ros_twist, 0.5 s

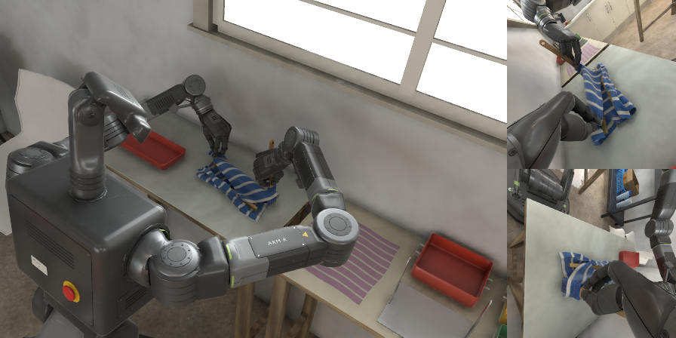R 574 -112 873, 51 11 -85, -61 74 -27, 0, tips 25 43 122, 25 58 126, 6 50 124, -11 44 56, -22 41 50. L 614 129 832, 0 -7 -100, 10 99 -7, 0, tips 13 -46 124, 25 -52 126, 7 -56 128, -10 -43 56, -22 -42 51. Base. Camera -319 -608 1757, 65 41 -64, 58 -81 7

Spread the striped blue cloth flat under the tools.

right_twist: {linear: {x: -0.006, y: 0.001, z: -0.001}, angular: {x: -0.04, y: -0.08, z: 0.12}}
right_gripper: {position: 0.000}
right_thumb: {thumb_x: 0.000, thumb_y: 0.000, thumb_z: 0.000}
right_index: {index_x: 0.000, index_y: 0.000, index_z: 0.000}
right_middle: {middle_x: 0.000, middle_y: 0.000, middle_z: 0.000}
right_ring: {ring_x: 0.000, ring_y: 0.000, ring_z: 0.000}
right_little: {little_x: 0.000, little_y: 0.000, little_z: 0.000}
left_twist: {linear: {x: -0.001, y: -0.002, z: 0.001}, angular: {x: 0.00, y: 0.00, z: 0.00}}
left_gripper: {position: 0.000}
left_thumb: {thumb_x: 0.000, thumb_y: 0.000, thumb_z: 0.000}
left_index: {index_x: 0.000, index_y: 0.000, index_z: 0.000}
left_middle: {middle_x: 0.000, middle_y: 0.000, middle_z: 0.000}
left_ring: {ring_x: 0.000, ring_y: 0.000, ring_z: 0.000}
left_little: {little_x: 0.000, little_y: 0.000, little_z: 0.000}
cmd_vel: {linear: {x: 0.000, y: 0.000}, angular: {z: 0.000}}
